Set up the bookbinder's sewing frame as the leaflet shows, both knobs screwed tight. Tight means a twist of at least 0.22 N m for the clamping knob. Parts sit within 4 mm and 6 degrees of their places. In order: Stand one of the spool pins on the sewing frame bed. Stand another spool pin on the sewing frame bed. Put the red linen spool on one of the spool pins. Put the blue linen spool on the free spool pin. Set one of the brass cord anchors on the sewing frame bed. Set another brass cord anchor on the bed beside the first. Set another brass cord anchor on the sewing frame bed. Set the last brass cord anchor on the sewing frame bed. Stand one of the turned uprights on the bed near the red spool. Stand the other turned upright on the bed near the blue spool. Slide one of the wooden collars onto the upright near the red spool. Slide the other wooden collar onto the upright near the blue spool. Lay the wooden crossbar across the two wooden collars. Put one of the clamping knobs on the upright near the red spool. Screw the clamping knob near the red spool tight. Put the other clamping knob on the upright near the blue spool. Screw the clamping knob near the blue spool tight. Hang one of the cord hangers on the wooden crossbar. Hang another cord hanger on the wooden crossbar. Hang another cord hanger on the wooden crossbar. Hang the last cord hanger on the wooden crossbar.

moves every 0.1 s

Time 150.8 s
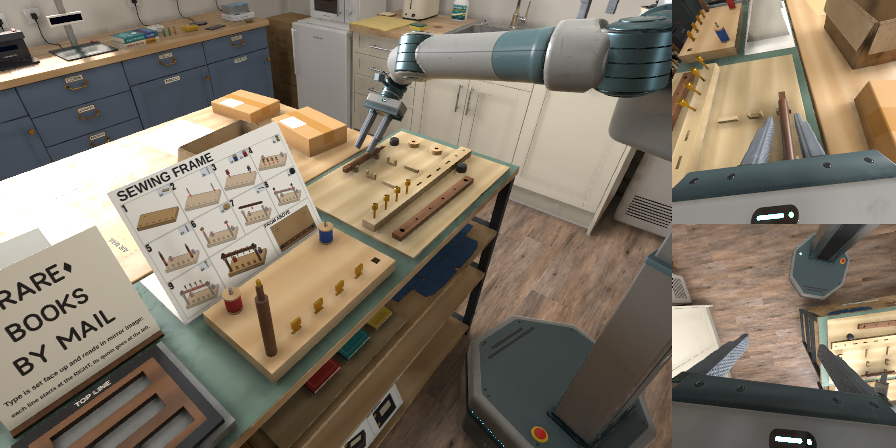C539 R685573562500600500415500448128e765532575 L520661536452570447426500567038e549578493

hold
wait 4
L500506499
L501513499
L501520499e512513507
L501522499501500500500
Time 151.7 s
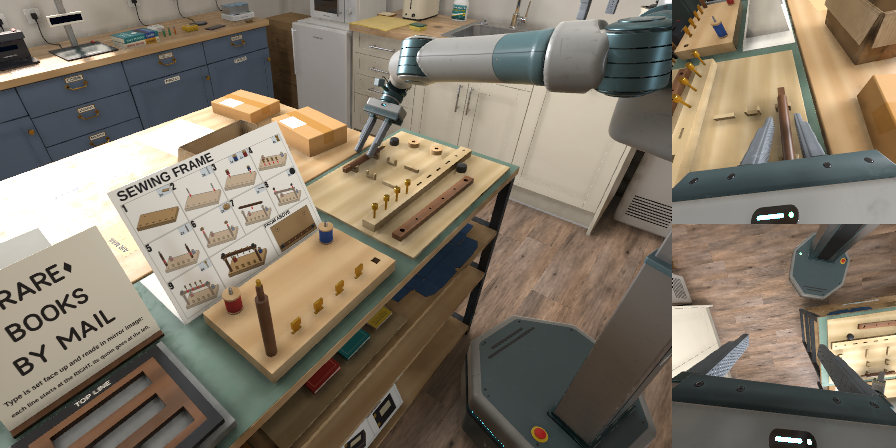C539 R685573562500600500415500448128e765532575 L521666536453570447426500567038e551581494

L501521498
L501517498
hold
L500504499
hold
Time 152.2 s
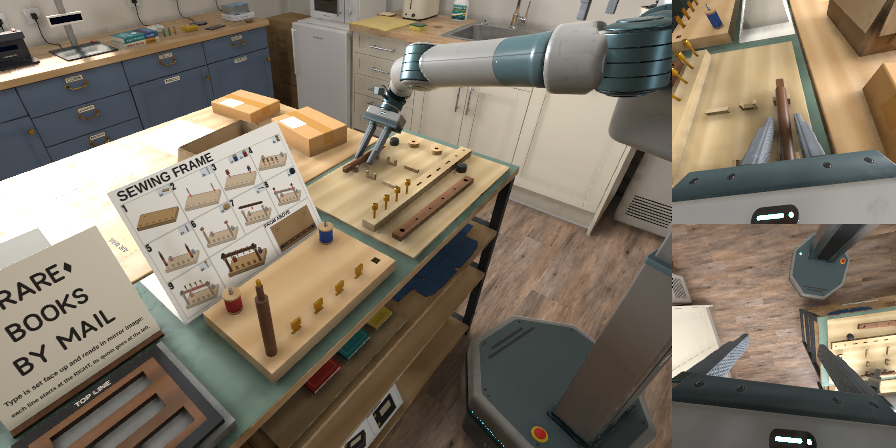C539 R685573562500600500415500448128e765532575 L521671536453571448426500567038e553584494

L500500499500500500462
L500499498
hold
hold
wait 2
L501488498
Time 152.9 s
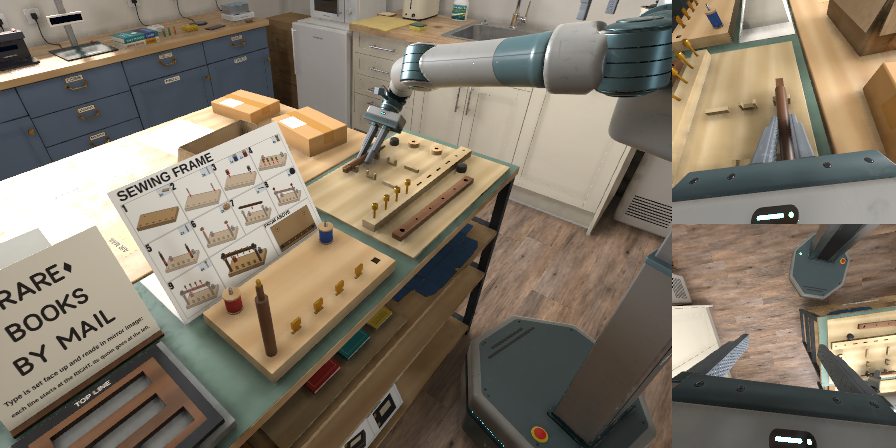C539 R685573562500600500415500448128e765532575 L521671536453571448426500567021e553585494

L501476497
L500466491503500498500
L500464481506500495500
L499467464510499491500e448465449
L500472451513499488500
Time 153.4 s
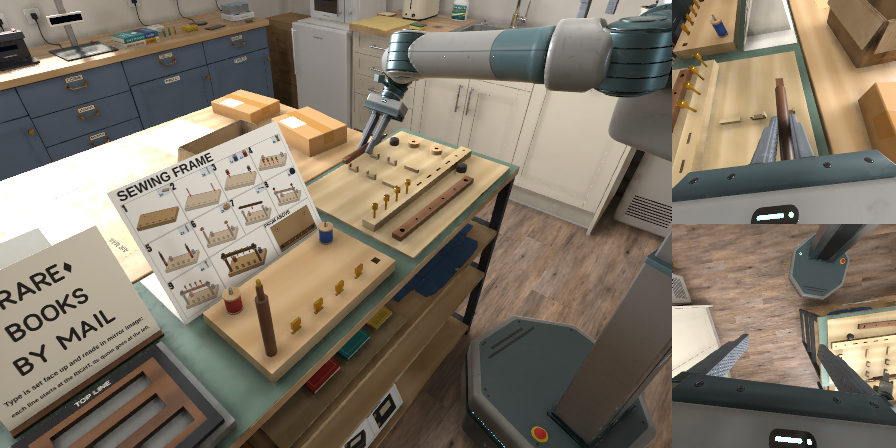C539 R686573563500600500415500448128e765532575 L521661533454574451426499568021e541574484

L500478441515498486500
L502481437516498485500
L502483436517498484500
L502483437517498484500
L502483437517499484500e476488394
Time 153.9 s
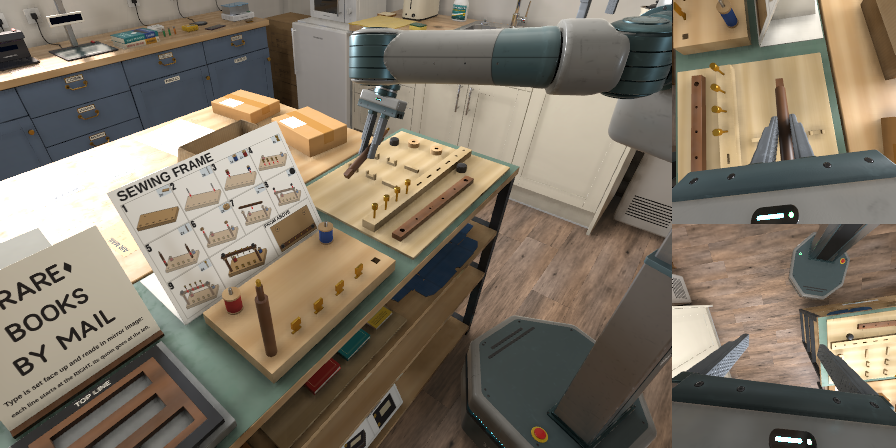C539 R685573562500600500415500448128e765532575 L521651505474593473425498566021e518565444

L502483437518499484500e486489392
L502483437518499484500
L503483437518499484500
L503483438518499484500
L502483438518499484500
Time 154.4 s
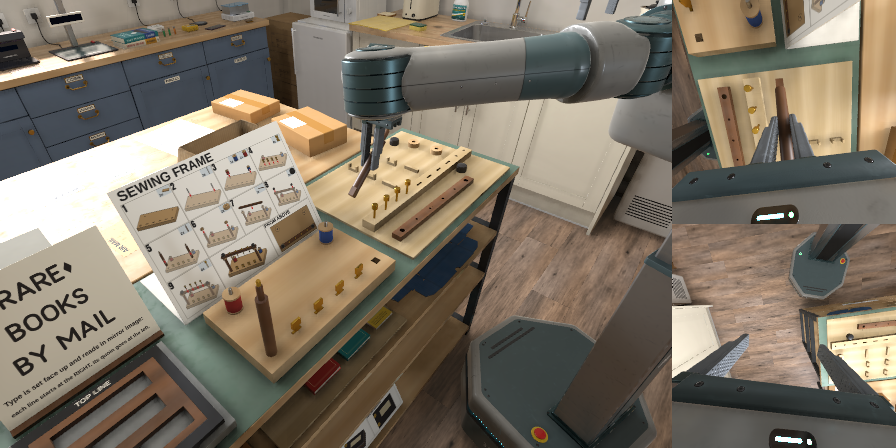C539 R685572562500600500415500448128e764532575 L521644479496600499424498565021e517561396

L502484438518499484500
L502486437518499485500
L502489438518499485500
L502491439518499485500e548496425
Re498501501 L502493440518499485500e548500435
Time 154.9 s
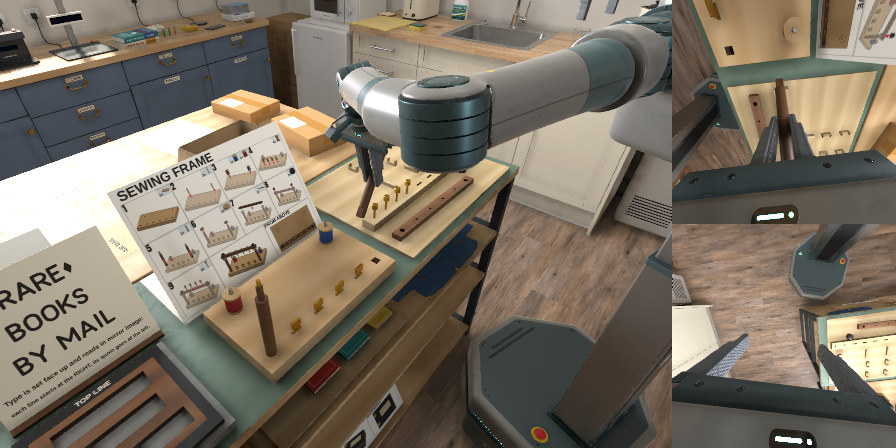C539 R685572562500600500415500448128e764533575 L522639452519595526423499563021e534559355

L502496440518499485500e547504445
L502497440517499486500
L502499440516499487500
L502502444515500487500
L501505453514500488500
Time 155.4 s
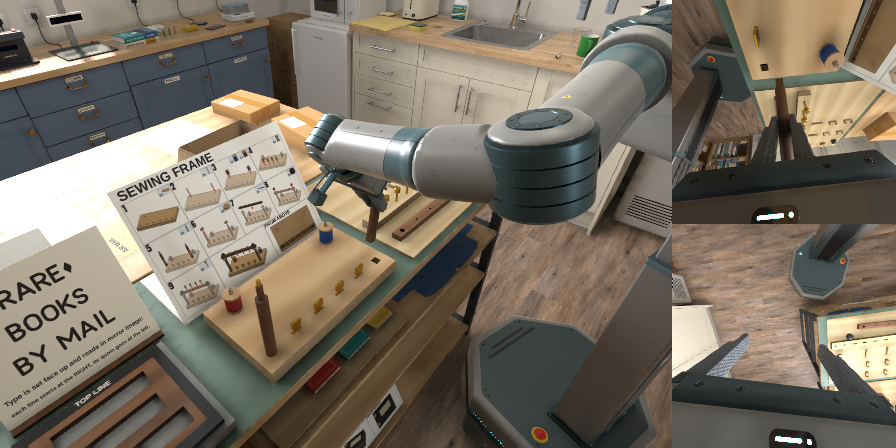C539 R685572562500600500415500448128e764533575 L522638426538579548421500562021e553561334

L501510468511500491500
L501512482
L501510492
hold
L502500499500500500500
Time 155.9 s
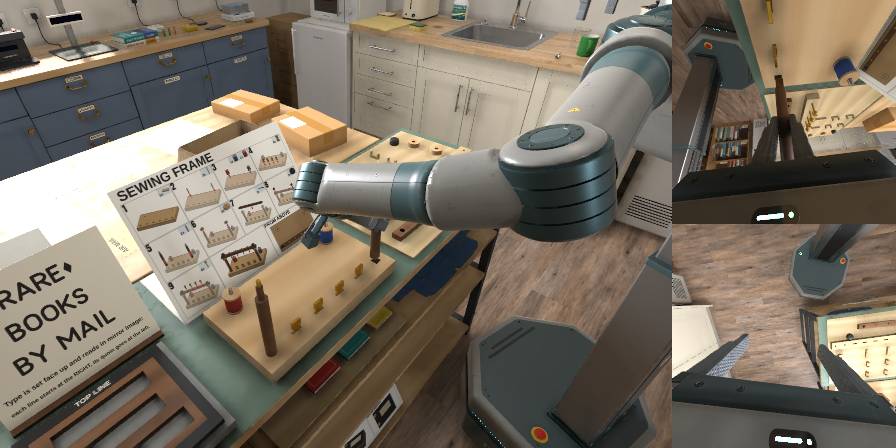C539 R685573562500600500415500448128e764533575 L521643418544571556421500562021e555563332

hold
hold
hold
L501499500
hold
L502499502
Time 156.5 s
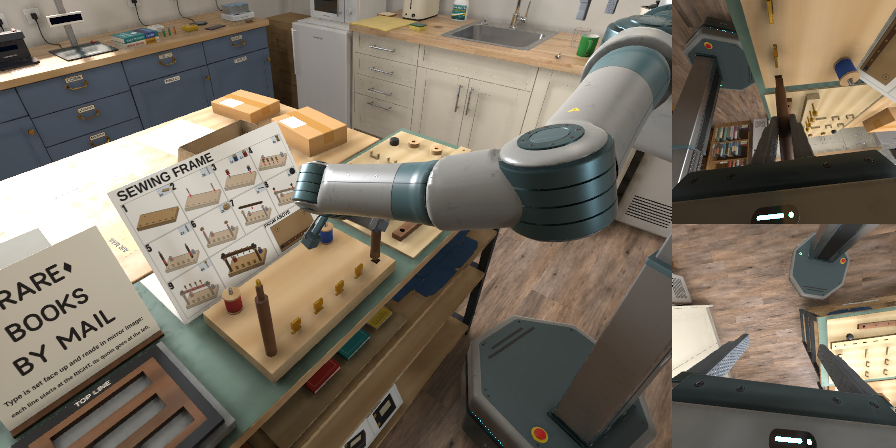C539 R685572562500600500415500448128e764533575 L521643418544571556421500562021e555563332

L503499502
hold
hold
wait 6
L502498499
hold
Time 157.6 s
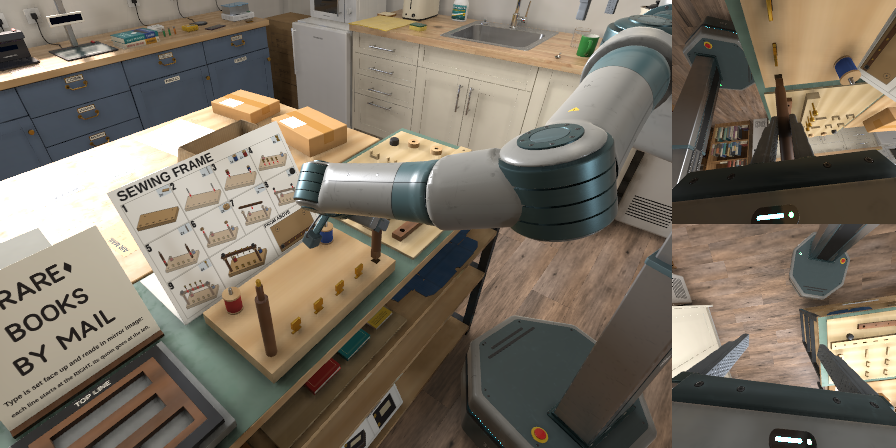C539 R685572562500600500415500448128e764533575 L522643418544571556421500562021e555563332

hold
hold
L502502499500499500500
L502505499500497500500
hold
hold
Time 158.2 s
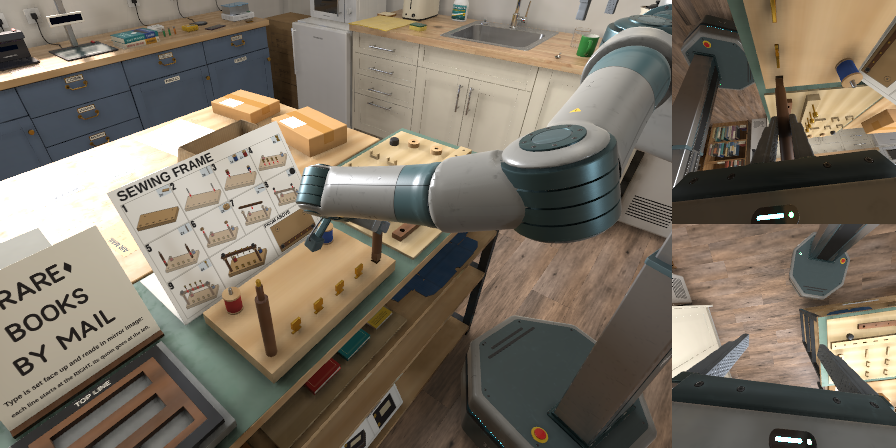C539 R685572562500600500415500448128e764533575 L522644418543571557420500560021e556564332

hold
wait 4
L501500500
L501502500
L501503500
L501502500
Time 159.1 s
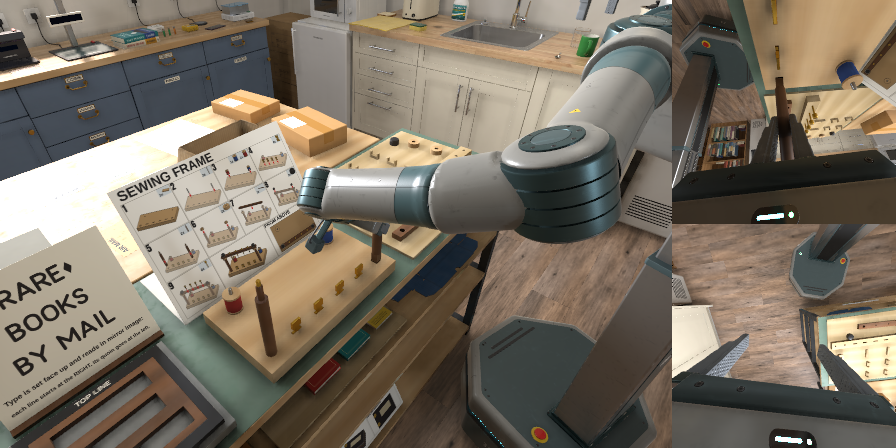C539 R685572562500600500415500448128e764533575 L522645418542571557420500560021e556564332

L501501500
L501501500
L501502500
L501502500
L501503500
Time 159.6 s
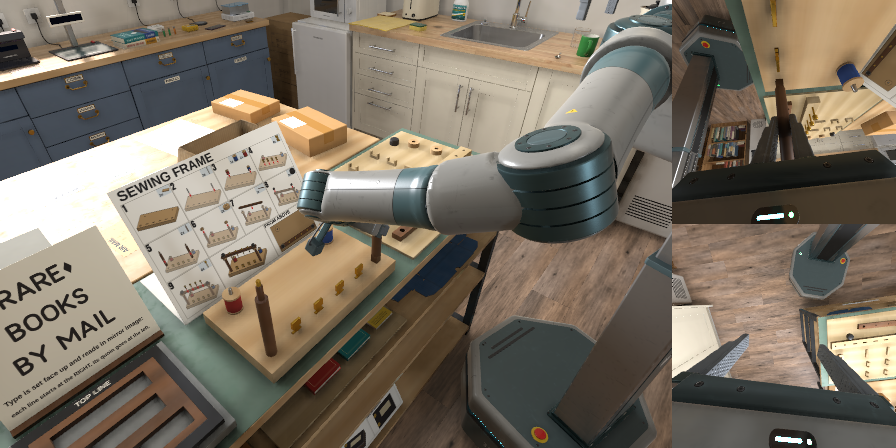C539 R685572562500600500415500448128e764533575 L522646418542571557420500560021e555564332

L501504500
L501504499
L501504499
L501504499
L501505499500500501500
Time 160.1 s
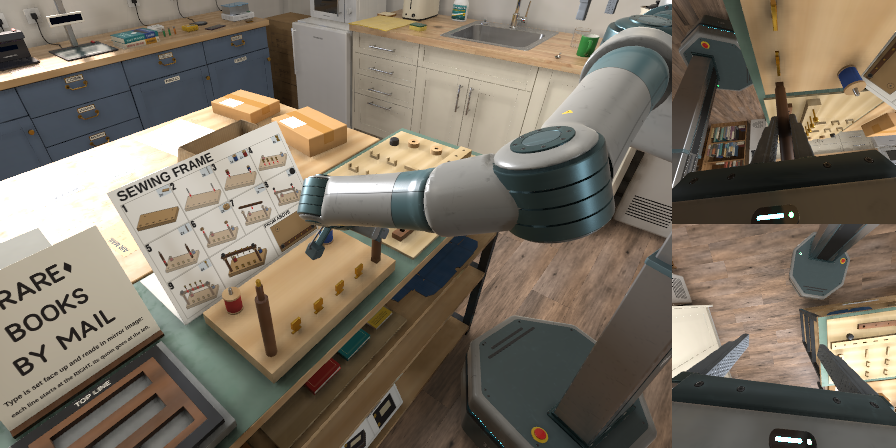C539 R685572562500600500415500448128e764533575 L522648418543570557420500560021e555564333

L502505499
L501505500
L501505500
L501505500e498505502
L501504499
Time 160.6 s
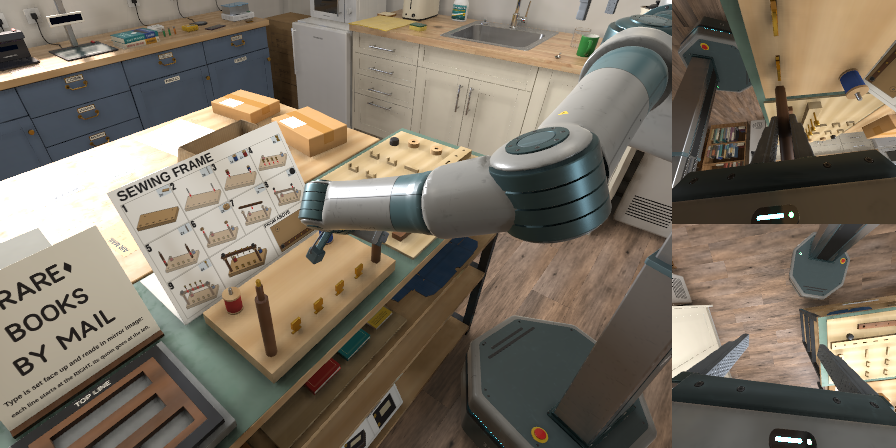C539 R685572562500600500415500448128e764533575 L522651418542571557420500560021e554565333

hold
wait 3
L501499500
hold
hold
hold
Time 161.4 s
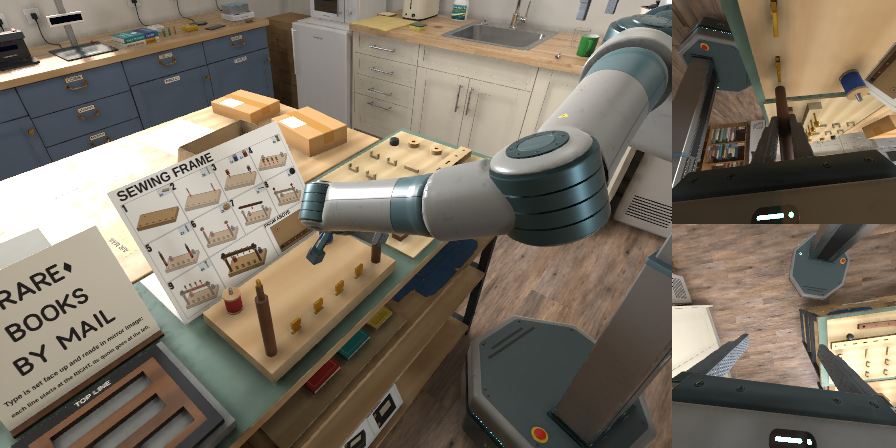C539 R685572562500600500415500448128e764533575 L522651418542571557420500560021e554566333

hold
hold
hold
hold
L501499500500500500517
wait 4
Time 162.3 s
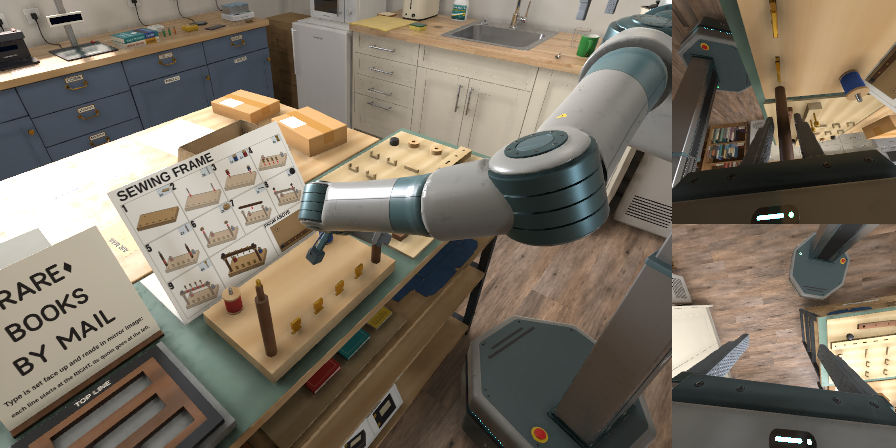C539 R685572562500600500415500448128e764533575 L522651418542571557420500560038e554566333

hold
L501488498
L500476497
L499461496
L498451496
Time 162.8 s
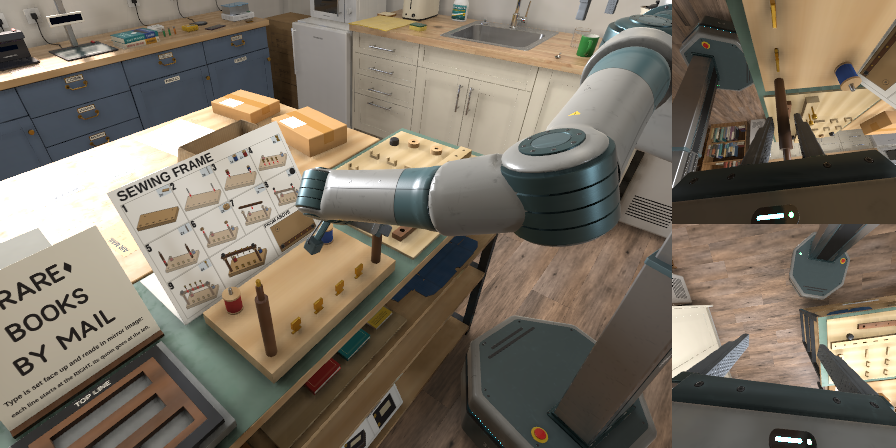C539 R685572562500600500415500448128e764533575 L521643417542571557420500560038e556564332

L499445496
L499443497
L501444502500500500500
L505450511499500501506
L513469528496501504500
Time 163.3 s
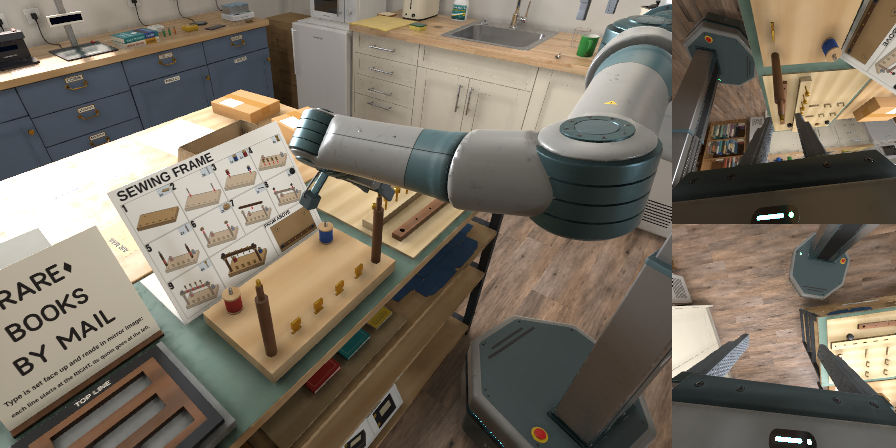C539 R685572562500600500415500448128e764533575 L521620418541572556419500559044e560560329

L521490544493502506500e485494510
L527507555492502506500e477496517
L529515559493501505500e472498522
L530519559494501505500
L529521559495501505500
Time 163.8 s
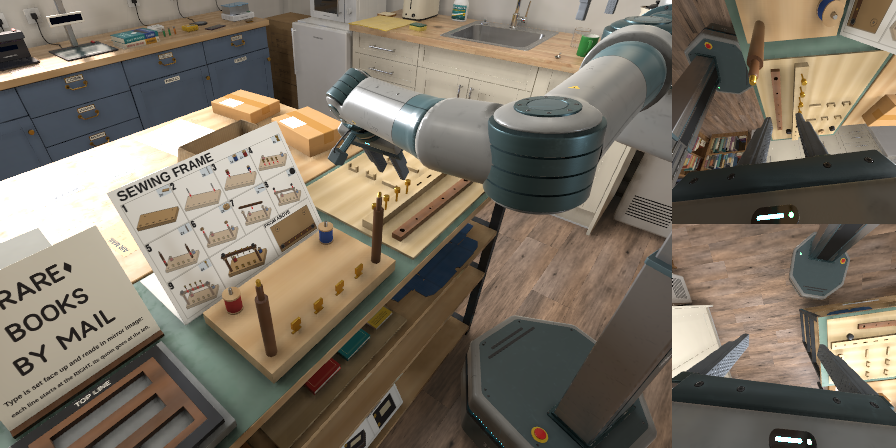C539 R685573562500600500415500448128e764533575 L532624442536581546421500561044e551558336

L530522559494501506500
L530523559494501506504
L530522559494501506500
L529522558494501506500
L528522558493500506500
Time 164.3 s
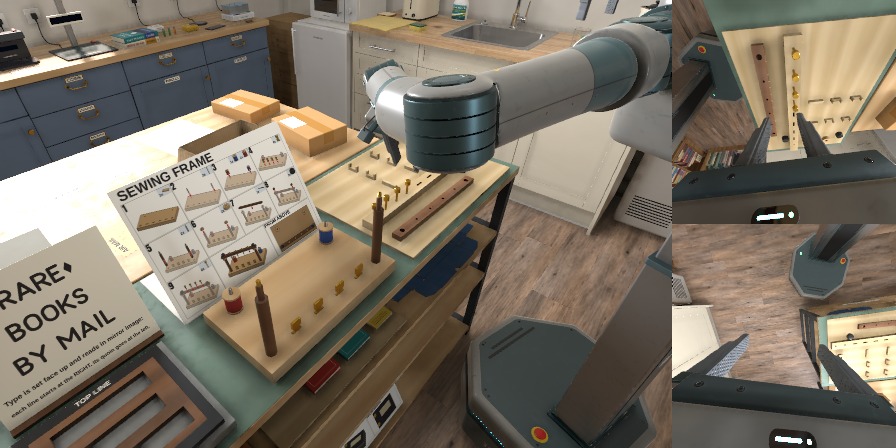C539 R685573562500600500415500448128e764533575 L545635468529588537422499563048e533558356

L528522559493500506500
L528521560493501506500e462514583
L528521560493501507500e467512589
L528521559493501507504
L528520558493501507503
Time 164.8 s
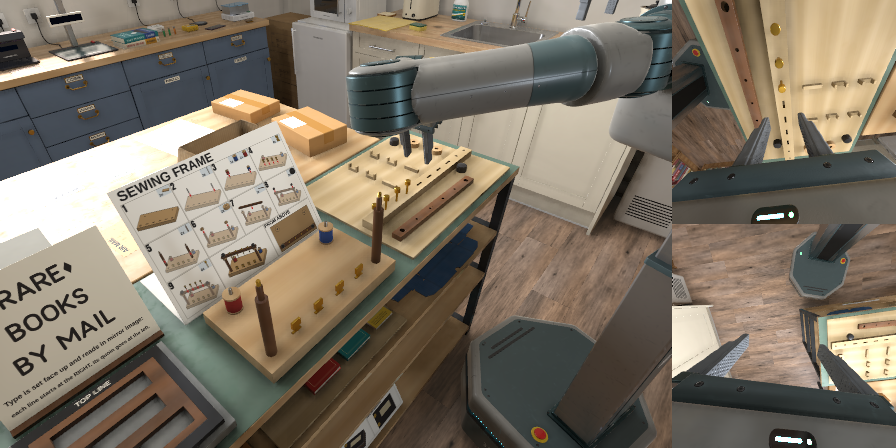C539 R685573562500600500415500448128e764533575 L556645494521594526423499564052e518564392

L528520558493501506500
L528521558493501506500
L528522558493501507500
L528522558493501507500e511510595
L528521558493501507505
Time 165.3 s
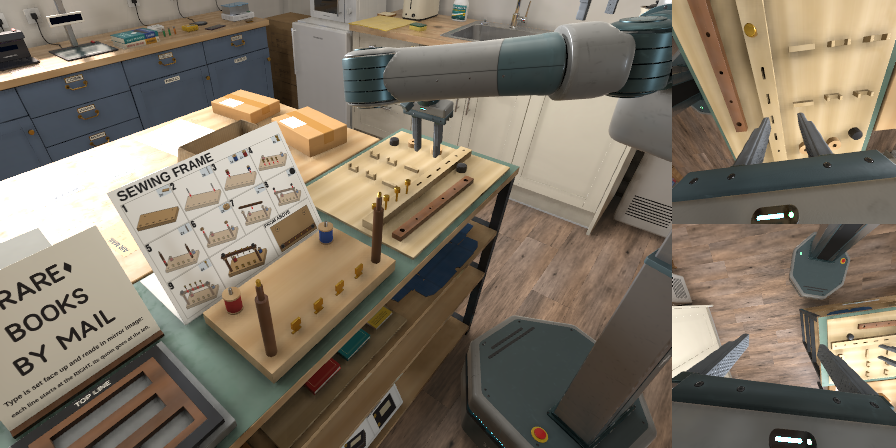C539 R685573562500600500415500448128e764532575 L567654516514598516424500565051e517570433

L528520559494501507504
L528521558494501506500
L528522558494500506500
L527521555494500506500
L525519551494501506500
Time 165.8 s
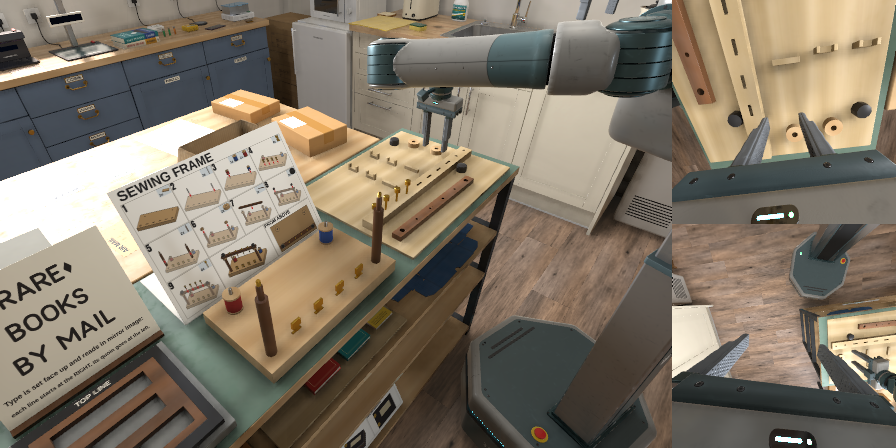C539 R685573562500600500415500448128e764532575 L580664544504600504425500566055e530575469

L519514541495501505504e538508554
L514509530497501504500e529504538
L507505516e517501521
hold
L499500500501500500504
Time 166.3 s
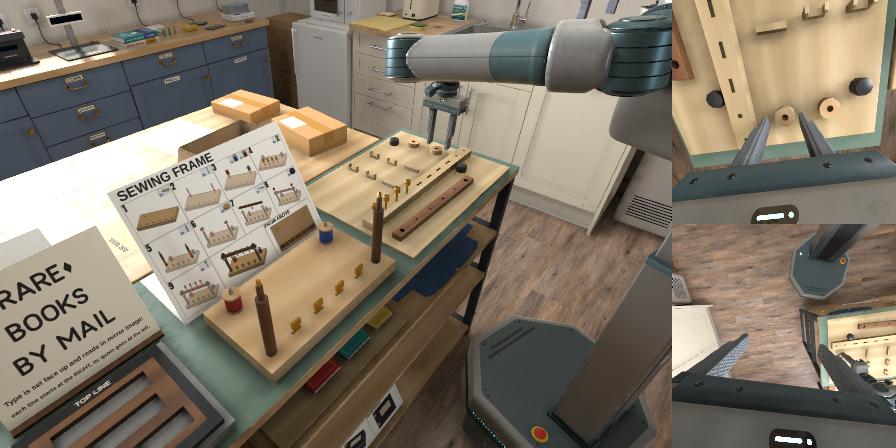C539 R685573562500600500415500448128e764532575 L585668555499600500425500567059e542577485

L499499499500500500504
L500499499500500500497
hold
hold
hold
hold
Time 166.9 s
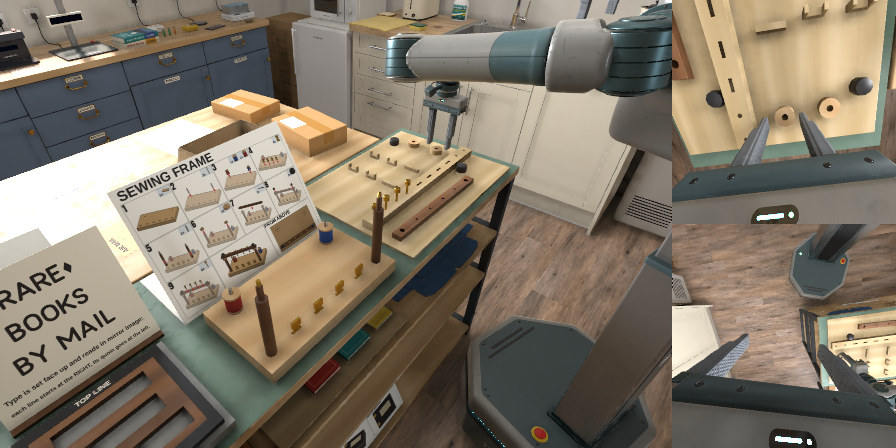C539 R685573562500600500415500448128e764532575 L585668555500600500425500567056e542577485

hold
hold
L498499498
hold
L498499498
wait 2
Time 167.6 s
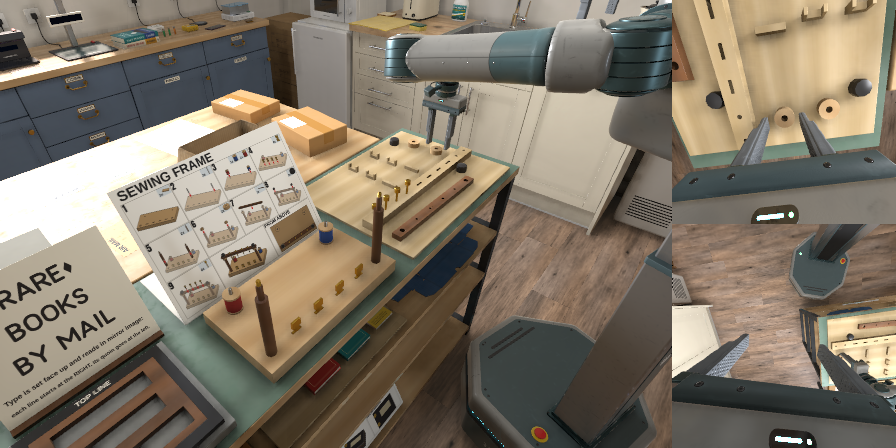C539 R685573562500600500415500448128e764532575 L584668554500600500425500567056e541577485

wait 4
L499505498
L499511498
L499515498500499499500
L499514499
hold
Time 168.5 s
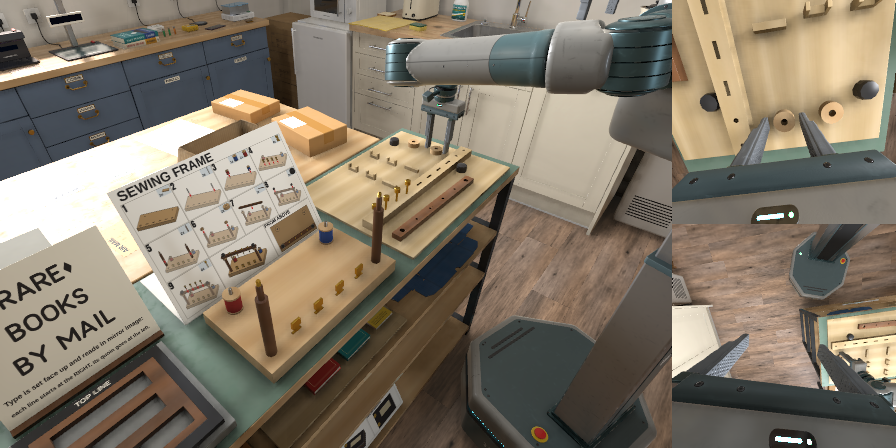C539 R685573562500600500415500448128e764532575 L584672554500600500425500566056e542579484

L500503499
hold
L500500498500500500460
L500499499500500500460
L500499499500500500460
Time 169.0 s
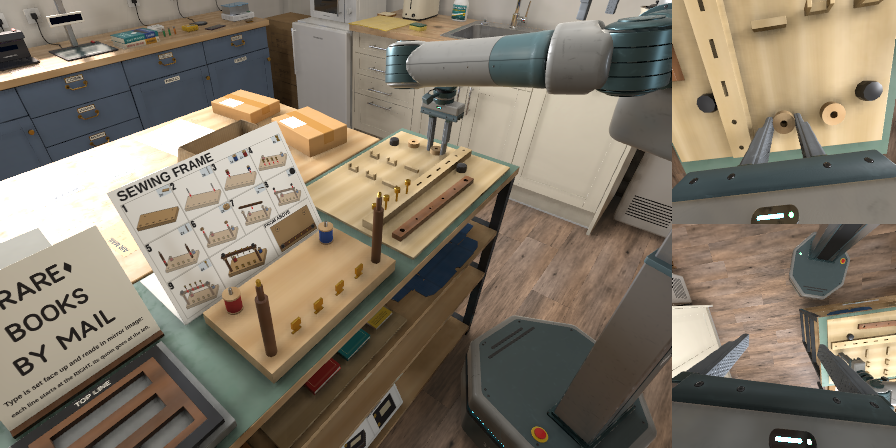C539 R685573562500600500415500448128e764532575 L584673554500600500425500566039e542580484

L500499499500500500490
L500499499501500500490
L500499498501500500490
hold
L500499498500500500500
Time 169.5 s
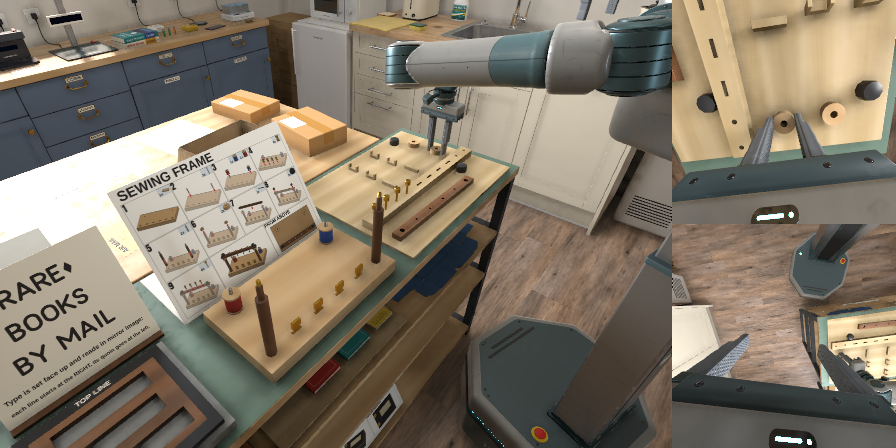C539 R685573562500600500415500448128e764532575 L584673554500600500425500566039e542580484

hold
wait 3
L499488498
L497477495
L490466483
L481464469
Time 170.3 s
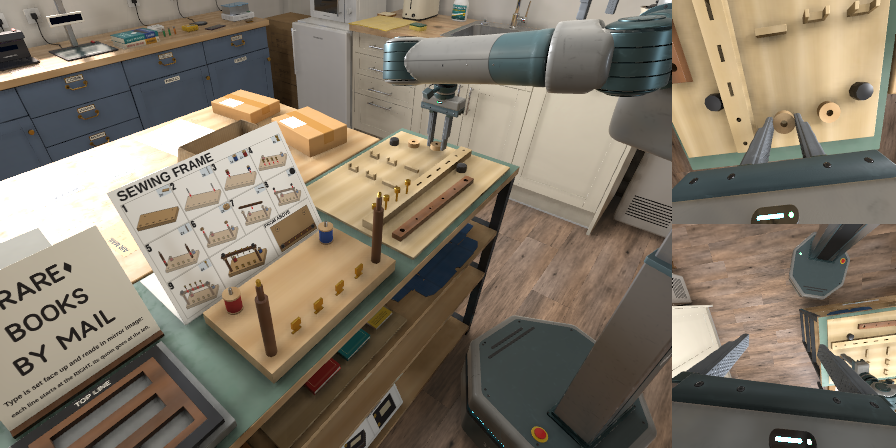C539 R685573563500600500415500448128e764532575 L583667553500600501425500566039e539577482

L474467455e468477460
L469471447e467478453
L468476442
L468478441
L468479441
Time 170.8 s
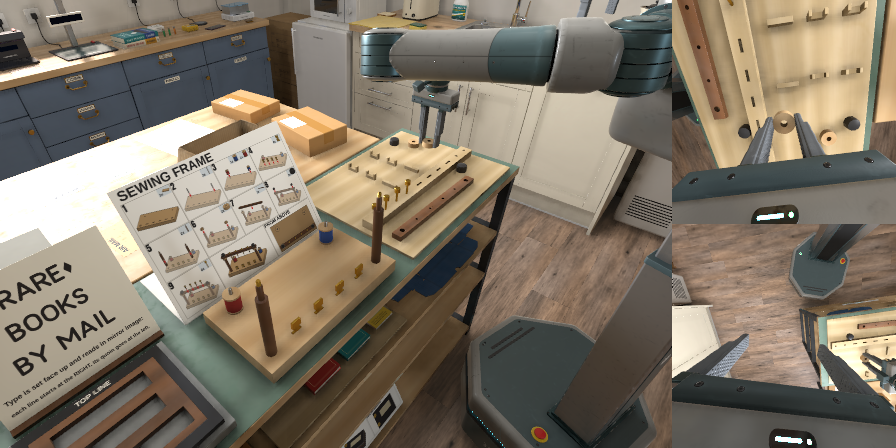C539 R685573562500600500415500448128e765532575 L570655532500600501425499566039e525568461

L467479442
L467479442
L467479442e484486437
L468479442e487484435
L468479441
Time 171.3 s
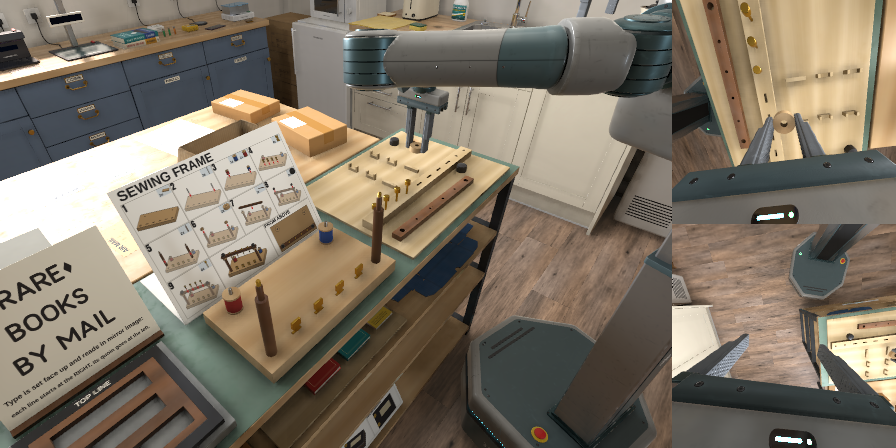C539 R685573562500600500415500448128e765532575 L556646507500600501425500566039e516562433

L468479441
L468479442
L468479442
L468479441
L469479441
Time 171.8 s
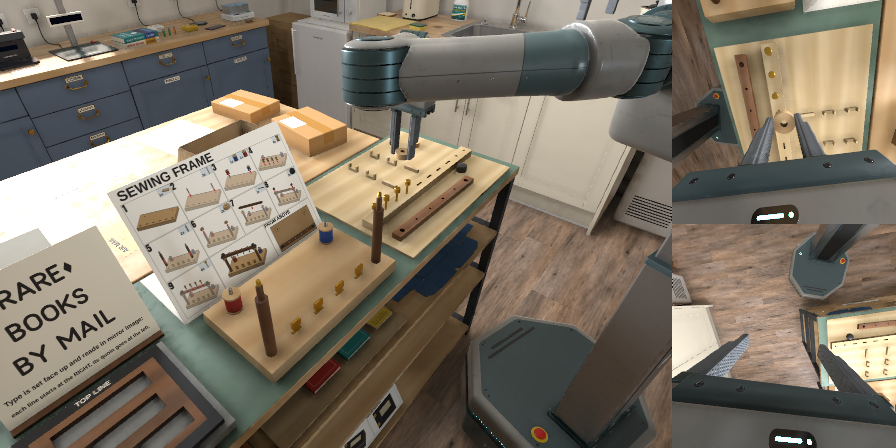C539 R685573562500600500415500448128e764533575 L542637482501600501425500566039e516558401

L468479441
L469479442
L469478443
L469478443
L469479443
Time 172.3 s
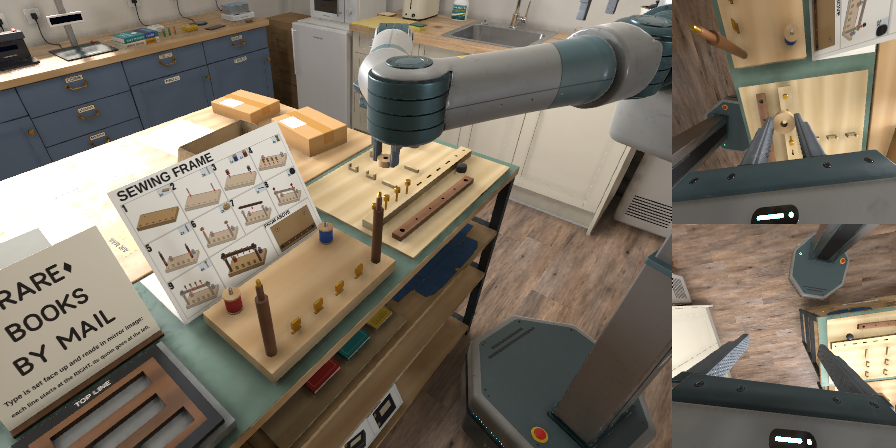C539 R685572562500600500415500448128e764533575 L527628457501600501425500566039e524558372

L468479442
L468479442e529506455
L468480442e528508460
L468482442e527508463
L468484442e526509468
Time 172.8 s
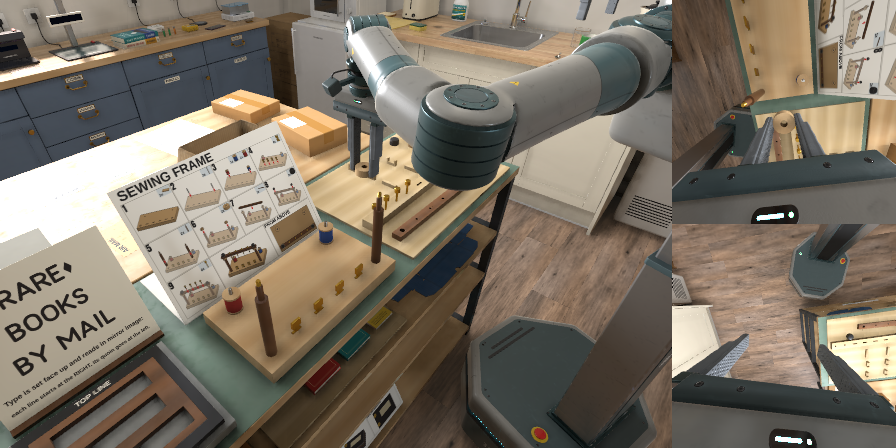C539 R685572562500600500415500448128e764533575 L513620433501600501425500566039e537561351

L468487441
L467488441
L467491440
L467493441e518504482
L467495440e516505485
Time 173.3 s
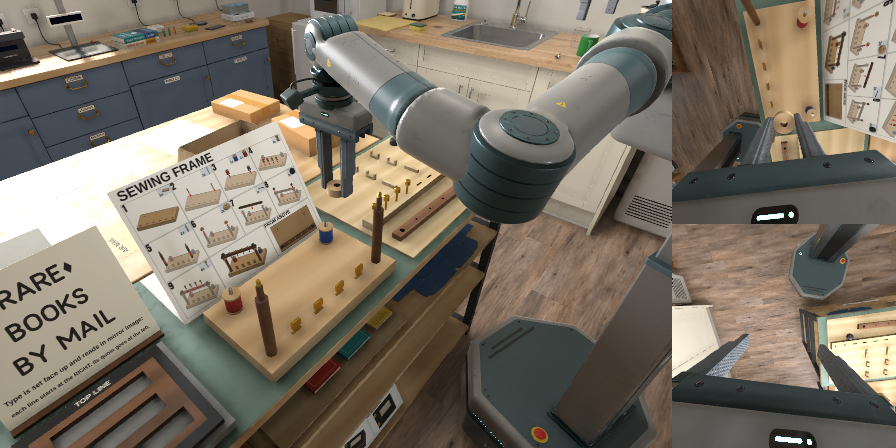C539 R685573562500600500415500448128e764533575 L498616407501600501425500566039e547563339

L467496441e513499488
L467496441e510490490
L467497440e510490491
L467496440e504494496
L467495440e501496499
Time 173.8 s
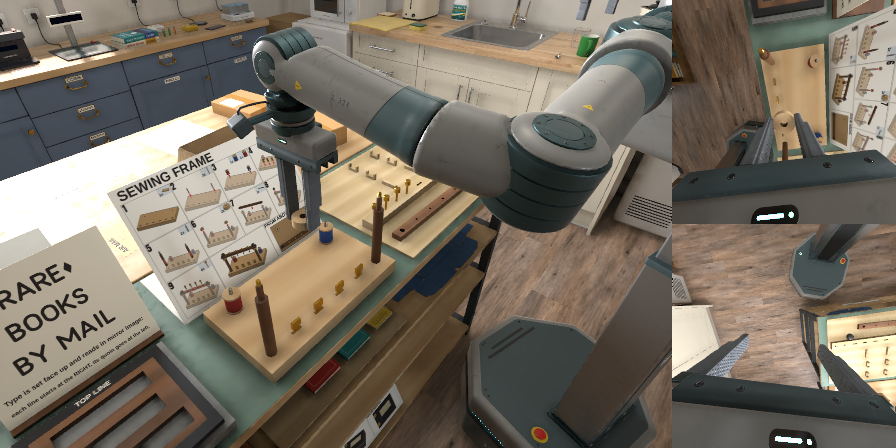C539 R685572562500600500415500448128e764533575 L483614382501600501425500566039e552562335

L467496440e497495502
L468498443e496496504
L471502448e491496507
L479508463e493498506
L487512478e496500504
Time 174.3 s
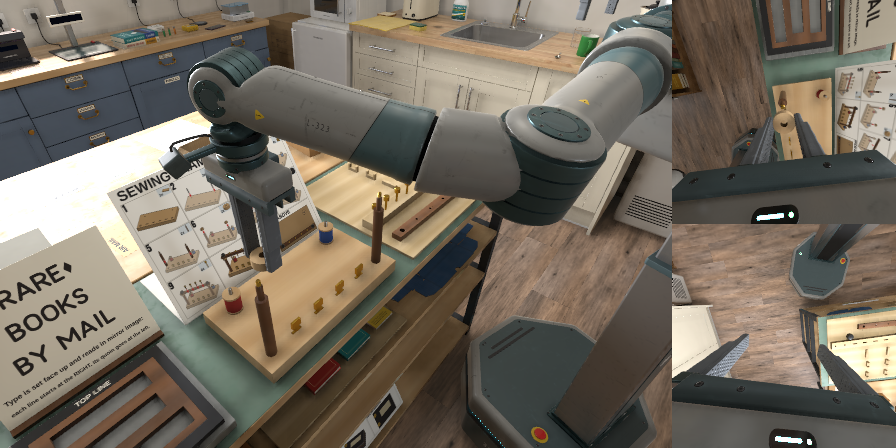C539 R685572562500600500415500448128e764533575 L470615358501600501425500566039e550560336

L494510490e498501502
Le500502501
hold
hold
hold
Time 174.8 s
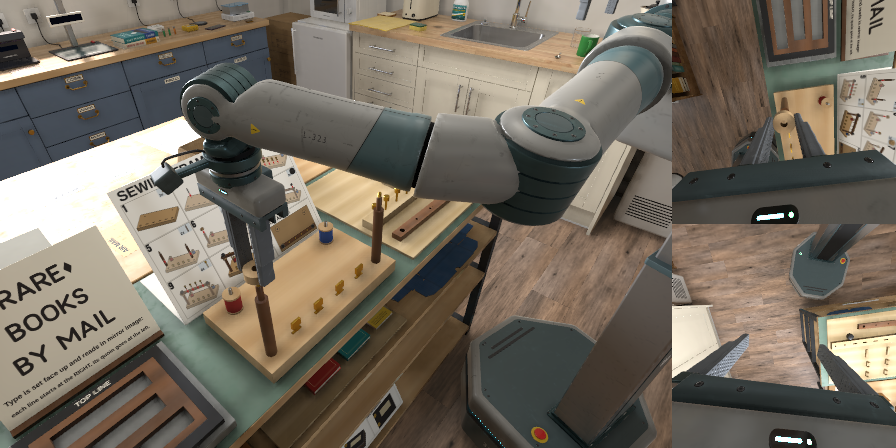C539 R685573562500600500415500448128e764532575 L468618356500600500425500566039e550561337

hold
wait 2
L503498501
L503498502
hold
hold
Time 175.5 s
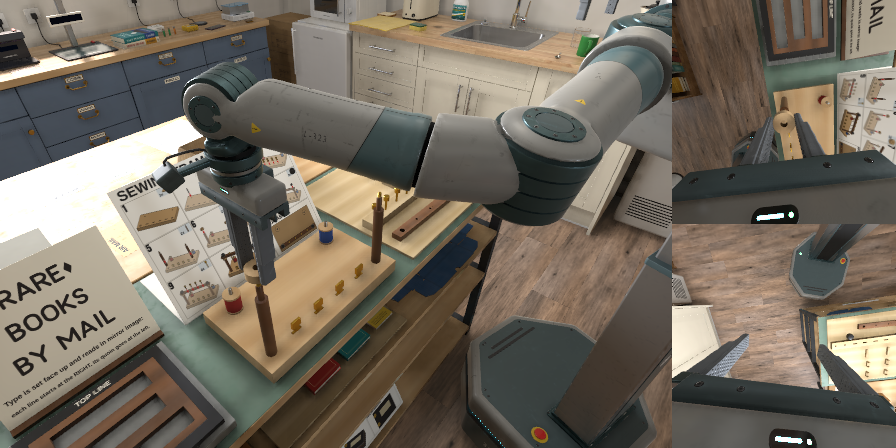C539 R685572562500600500415500448128e764532575 L468618357500600500425500566039e550561336

L502499500
hold
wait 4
L501502499
L500506499
L500510499
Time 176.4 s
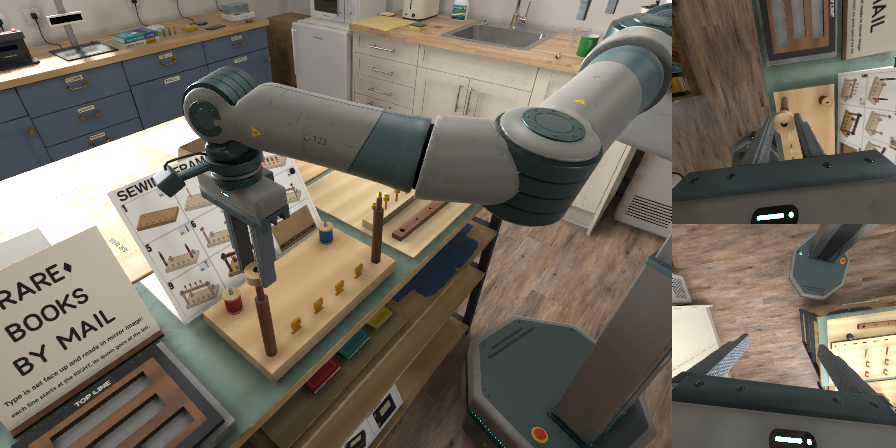C539 R685572562500600500415500448128e764532575 L468619356501600500425500566039e550561336

L500511499
L501508499
L501504499
hold
hold
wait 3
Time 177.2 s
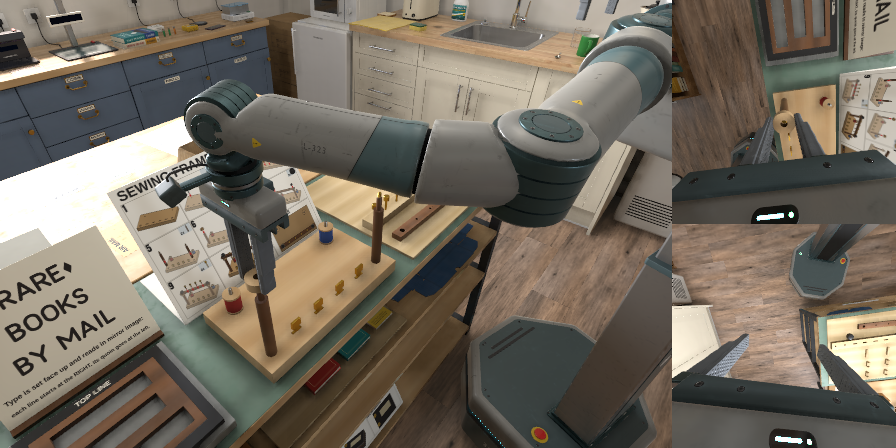C539 R685572562500600500415500448128e764532575 L468622356500600500425500566039e550561336

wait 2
L502499500
L501500500
L501501500
L501502500
hold
L502502499
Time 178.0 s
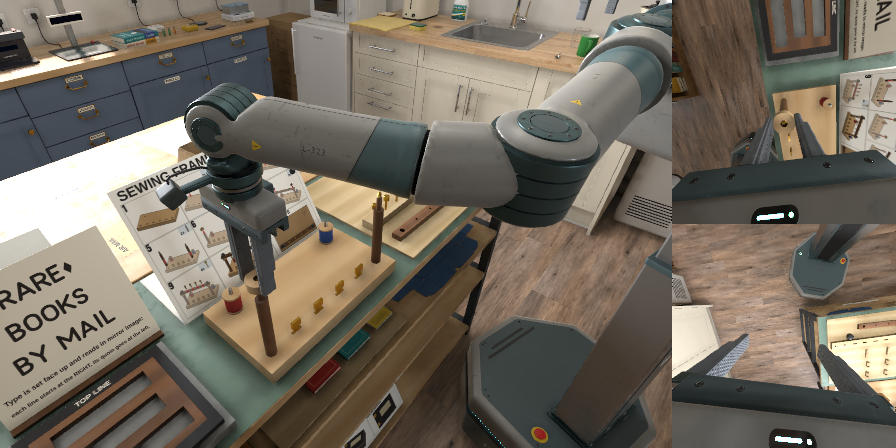C539 R685572562500600500415500448128e764532575 L468624356500600500425500566039e550562337

L502502499
L502503499
L502503500
L502502500
L501501500
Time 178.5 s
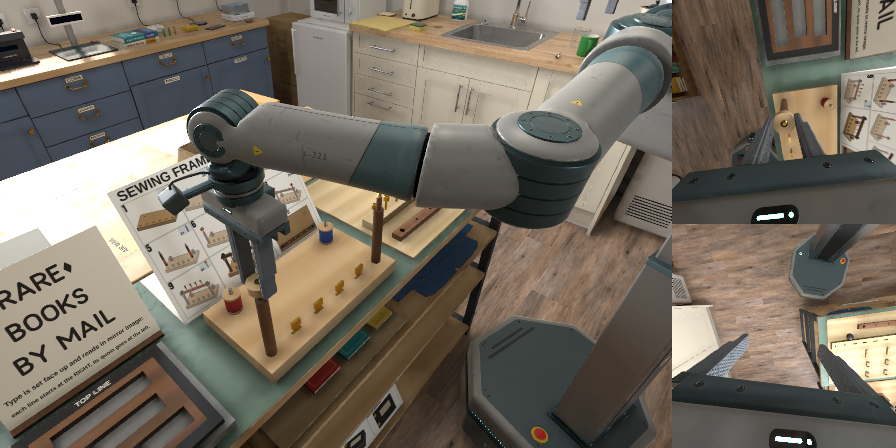C539 R685572562500600500415500448128e764532575 L468625356500600500425500566039e551562336

hold
hold
hold
L502502500
L502505500
L502510500
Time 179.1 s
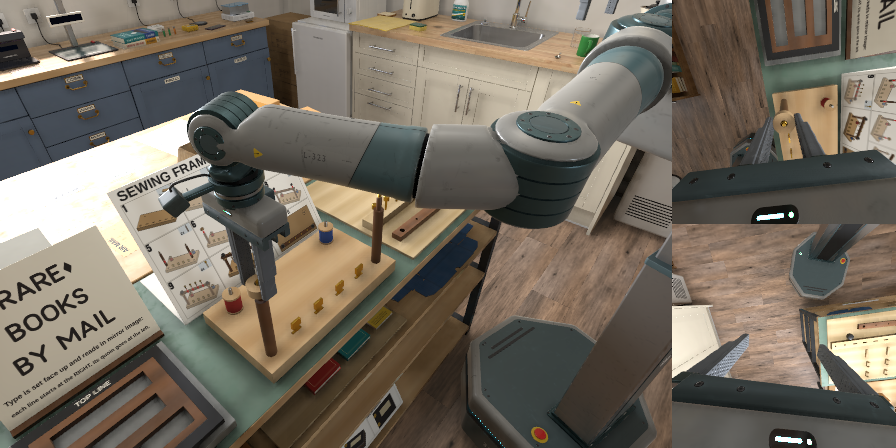C539 R685572562500600500415500448128e764532575 L468626356500600500425500566039e550562336

L502511500
L502511499
L502509499500500501518
hold
hold
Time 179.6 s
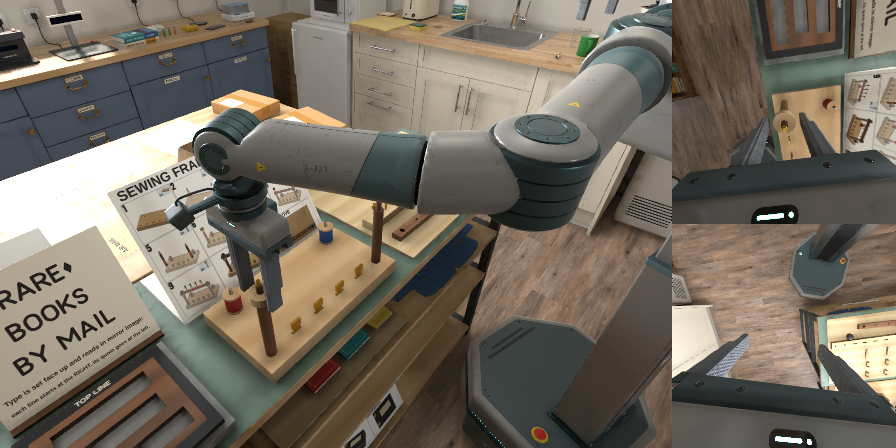C539 R685572562500600500415500448128e764532575 L468631356500600500425500566057e551563336

L501499500
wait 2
L501487499
L502476501
L506466509e499496500
L512465520e499498500
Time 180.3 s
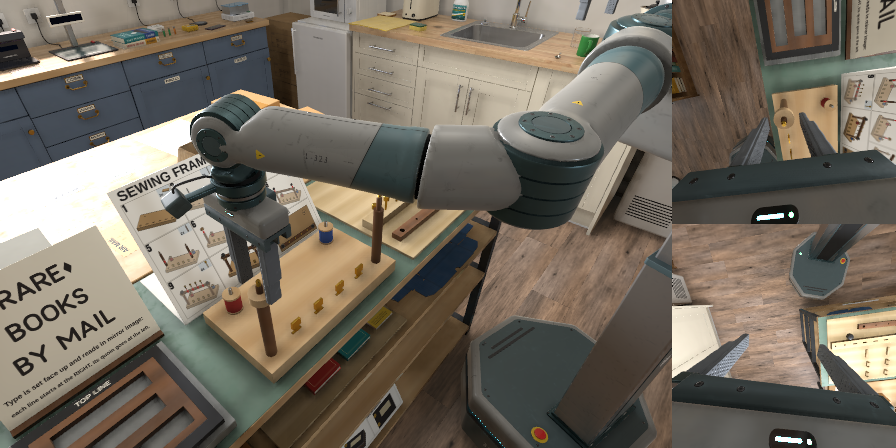C539 R685572562500600500415500448128e764533575 L468625357500600500425500566057e551561336

L519478537e501501499
L525493550e501502499
L529507558e500502500
L530511561500501499500e497503503
L530513562
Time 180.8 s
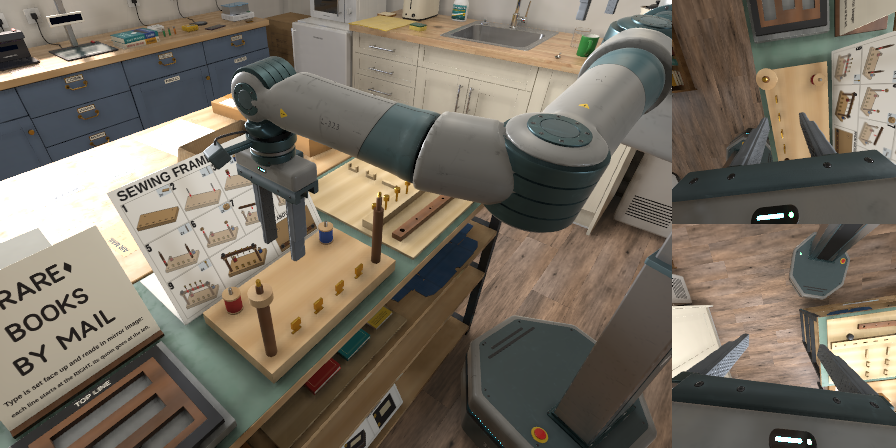C539 R685573562500600500415500448128e764533575 L477621375499600499425500566057e552562335

L530513563
L531513563
L531513563
L531513563e481501519
L531514563
